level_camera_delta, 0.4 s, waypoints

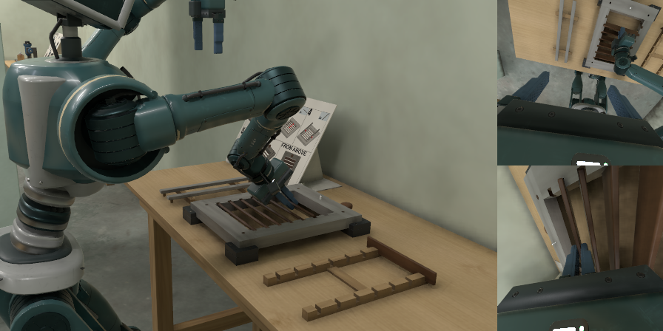R 117 490 1301, 61 72 33, -63 69 -34, 6. L -103 102 1395, 0 100 0, 48 0 -88, 110. Base. Camera 1344, 0 29 96, 100 -1 0

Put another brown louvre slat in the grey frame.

R500500500500501499515 L500500500 B499500500
